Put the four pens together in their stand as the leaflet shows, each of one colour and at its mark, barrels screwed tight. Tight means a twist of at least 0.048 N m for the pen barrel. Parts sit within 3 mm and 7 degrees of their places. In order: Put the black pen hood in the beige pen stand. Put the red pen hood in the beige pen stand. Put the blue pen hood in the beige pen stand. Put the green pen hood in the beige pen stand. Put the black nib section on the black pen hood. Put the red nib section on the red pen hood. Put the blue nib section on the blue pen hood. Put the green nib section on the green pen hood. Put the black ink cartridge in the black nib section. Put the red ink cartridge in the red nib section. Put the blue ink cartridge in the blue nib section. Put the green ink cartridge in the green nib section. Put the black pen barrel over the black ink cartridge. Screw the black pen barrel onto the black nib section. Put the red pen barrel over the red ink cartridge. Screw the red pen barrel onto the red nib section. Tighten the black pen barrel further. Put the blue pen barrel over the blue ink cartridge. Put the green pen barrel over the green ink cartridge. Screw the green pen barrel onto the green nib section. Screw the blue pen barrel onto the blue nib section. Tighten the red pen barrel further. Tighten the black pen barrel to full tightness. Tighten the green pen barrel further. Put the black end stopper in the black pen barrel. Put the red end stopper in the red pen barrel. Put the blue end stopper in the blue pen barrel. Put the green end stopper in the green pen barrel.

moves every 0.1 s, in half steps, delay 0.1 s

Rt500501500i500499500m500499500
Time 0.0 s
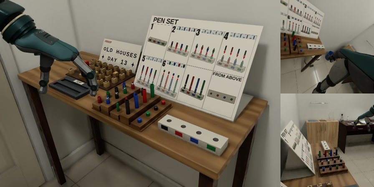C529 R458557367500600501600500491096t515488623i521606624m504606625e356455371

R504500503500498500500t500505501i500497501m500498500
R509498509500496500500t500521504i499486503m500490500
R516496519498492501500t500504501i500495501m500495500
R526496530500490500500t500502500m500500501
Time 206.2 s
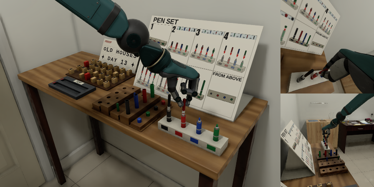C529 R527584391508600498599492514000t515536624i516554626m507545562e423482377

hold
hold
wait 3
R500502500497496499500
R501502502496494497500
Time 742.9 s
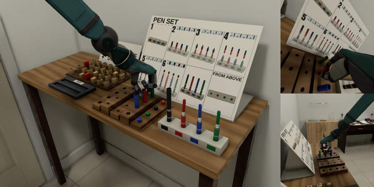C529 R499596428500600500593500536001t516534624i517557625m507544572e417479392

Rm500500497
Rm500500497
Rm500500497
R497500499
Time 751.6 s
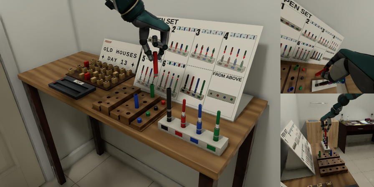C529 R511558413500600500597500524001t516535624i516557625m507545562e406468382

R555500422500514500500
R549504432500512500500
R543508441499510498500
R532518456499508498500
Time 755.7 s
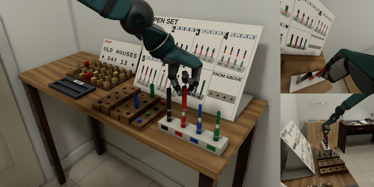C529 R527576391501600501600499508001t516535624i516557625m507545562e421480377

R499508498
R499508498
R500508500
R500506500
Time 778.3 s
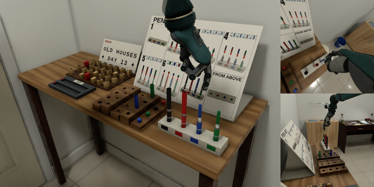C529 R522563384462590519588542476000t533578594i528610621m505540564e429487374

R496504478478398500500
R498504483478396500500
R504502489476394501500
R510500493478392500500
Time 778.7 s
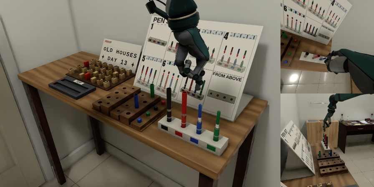C529 R522564378465590475583543535000t533578594i528610621m505540564e430489374

R514500497478392500500
R517498503478392500500
R520496508478392500500
R522496514477392498500
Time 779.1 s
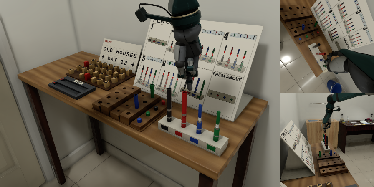C529 R526563377498583444538552576000t533578594i528610621m505540564e432492376

R523496520477390498500
R522496527477390498500
R522496532477390498500
R522496532477392498500
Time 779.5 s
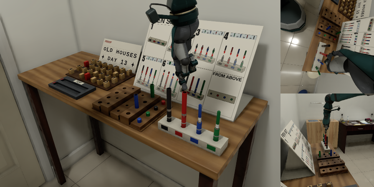C529 R533562382544573448477565573000t533578594i528610621m505540564e432493379

R517496534477392498500
R509498536479396497500
R502498532481412498500
R498498523486434498500
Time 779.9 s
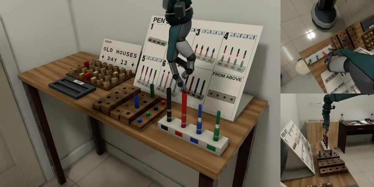C529 R537561390573567483439574528000t533578594i528610621m505540564e431492381

R498500514493462499500
hold
hold
R502500499500500500500
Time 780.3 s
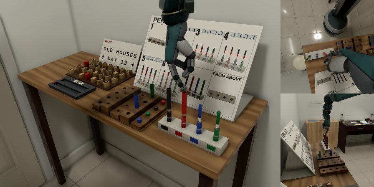C529 R536561393575566497435575509000t533578594i528610621m505540564e430490382

hold
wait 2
R498504496
R497508495
R498510496
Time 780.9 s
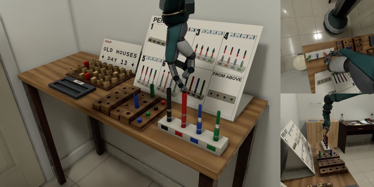C529 R536562393575566497435575509000t533578594i528610621m505540564e430490382

R500510500
R501510502
R501510502
R500512500i501502499
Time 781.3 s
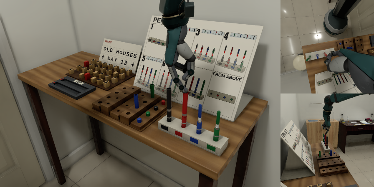C529 R536563393575566497435575509000t533578594i528607623m505540564e430490382

R500512500i501504498
hold
hold
hold
Ri500508497
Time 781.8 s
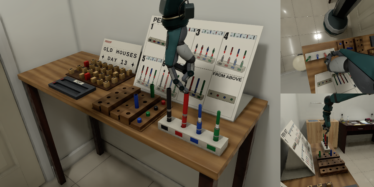C529 R536564392575566497434575509000t533578594i529604623m505540564e430491382

Ri500509497
hold
Ri500510497
hold
R501510502i499511496
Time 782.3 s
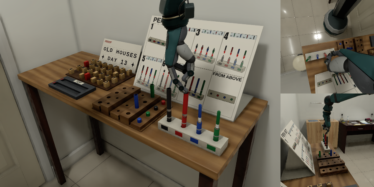C529 R536563392575566497434575509000t533578594i529606622m505540564e430491382

R499512503i499512496
R495514503
R487516502501500497500i500513495
R482518500500500496500i500512495
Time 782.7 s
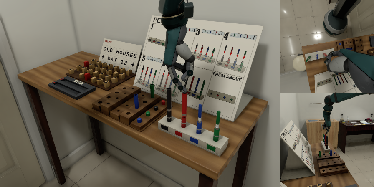C529 R535563392575566497434575509000t533578594i528607623m505540564e430490382

R480518501501500493500
R480520501
R483522502i500513494
R487522502
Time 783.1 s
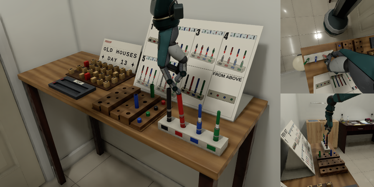C529 R531563392576565498436576509000t533578594i529607623m505540564e426485381

R493520504i499514493
R499520503
Ri499515493
R504518503i500517492
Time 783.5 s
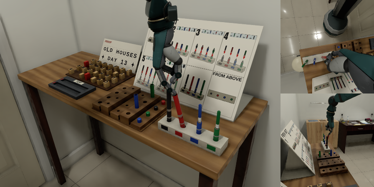C529 R528564392576565498435576509000t533578594i528607622m505540564e424483381

hold
hold
hold
R505518502502504495500
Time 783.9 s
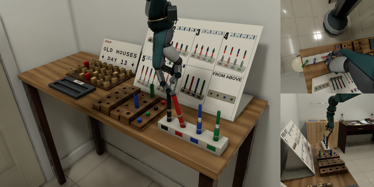C529 R528564392576565497435576509000t533578594i529610621m505540564e424483381

R505518497505516496500
R505518493507528496500i500513494
R506518490509536496500
R505518488509538496500
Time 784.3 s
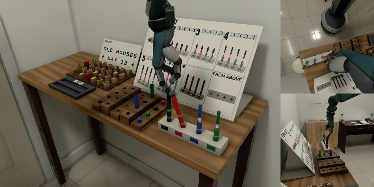C529 R528564390575565491436575517000t533578594i529610621m505540564e424483381

R505518487510538497500i500512495
R505520487510538497500
R504520485510538497500
R503518483510538497500
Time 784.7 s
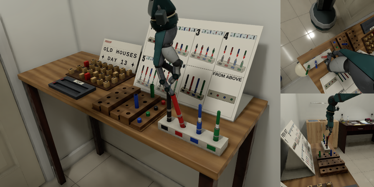C529 R528564387569567474445573540000t533578594i528611621m505540564e425484380

R503518483509538496500
R500518482509538496500i501510495
R500520482510538497500
R499520480508538498500i501509496
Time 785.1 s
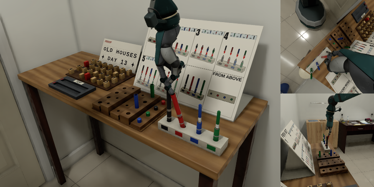C529 R527564385562569462456570556000t533578594i528612621m505540564e425484380

R499520480508538498500
R498520479508538498500
R498522479508538498500i501510495
R498522479508538498500
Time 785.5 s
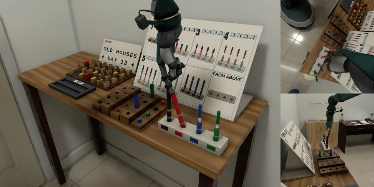C529 R525565383549572451472566570000t533578594i529611621m505540564e426485379

R496522478508538498500
R495522476508538498500i501509495
R495522476508538498500
R495522476508536498500i501508496
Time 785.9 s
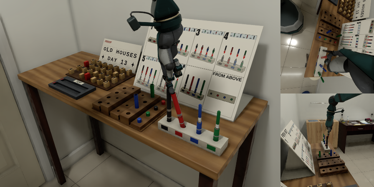C529 R522565381534576444492561579000t533578594i529611621m505540564e426484379

R493522477508536498500
R493522477508538498500i501508497
R493522477509538500500
R493522477507538501500
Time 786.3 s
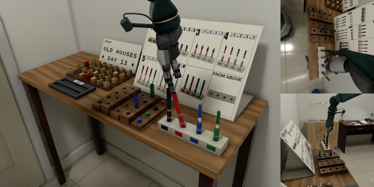C529 R520566380520579442514556581000t533578594i529610621m505540564e425483378

R492522475507538501500
R490524476507538501500
R489524477508538503500i501507497
R489522478506534504500
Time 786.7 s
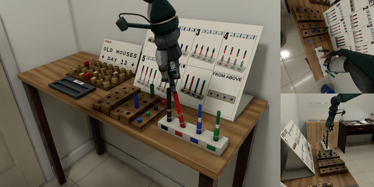C529 R517567380504583444536551578000t533578594i529611621m505540564e424482377

R493522477504522503500
R498520477i502505498
Ri502504498
hold
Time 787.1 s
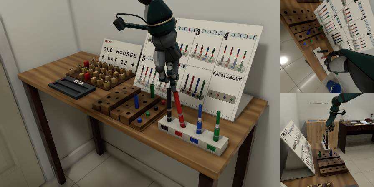C529 R514567381496585448549547573000t533578594i528614620m505540564e422481377

Ri502502499
Ri502501500
Ri503500500
hold
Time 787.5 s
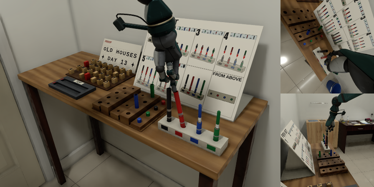C529 R515567381496585448549547573000t533578594i528614620m505540564e422481377

R501520475498502505500i503500500
R496520473503514505500i502498500
R490520471505528506500
R488520470508536507500i502498501
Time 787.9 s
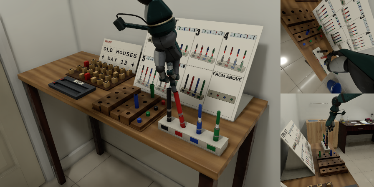C529 R514567381494586449552546572000t533578594i529613620m505540564e422481377

R488518470508538507500
R487518473507538505500i501499501
R487520477509538505500
R487518482509540505500i499500500
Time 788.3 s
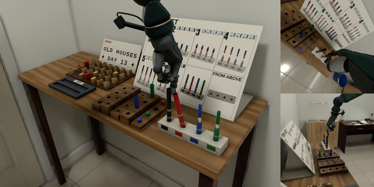C529 R511568380481589458569543559000t533578594i531609622m505540564e421479376

R489518486510540506500
R490516489510538506500i498501499
R491516491510538506500i498502499
R491516495509538505500i497503499
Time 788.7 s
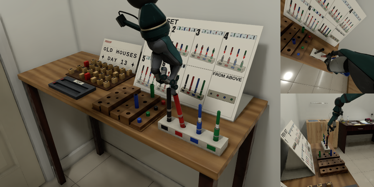C529 R508569381471591472583539540000t533578594i531608622m505540564e420478375

R490516498510538506500i497502500
R491516500510540506500
R492516502510540506500i498503499
R493516504510540506500i498504499
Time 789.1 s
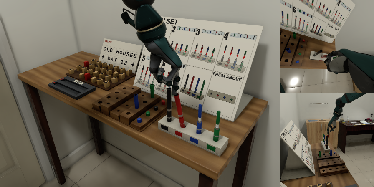C529 R507569383465593488591537519000t533578594i529608622m505540564e418477375

R494514505510538506500
R495514507510538506500
R494516510511540508500i498503499
R496514511511540508500
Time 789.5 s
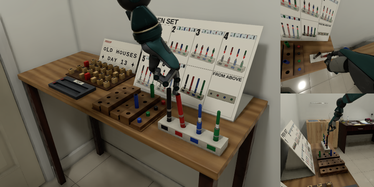C529 R505570387464593505593536497000t533578594i529610622m505540564e417475375

R496514511511538508500
R497514512511538508500
R498514514511540508500
R499514516511540508500i497501499
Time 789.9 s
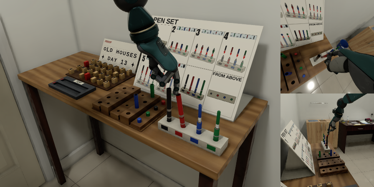C529 R505570390467592522589538475000t533578594i529611621m505540564e416474376

R500514518511540508500
R501512520511538508500
R501512520511538508500i497501500
R502512519511540508500i497500500
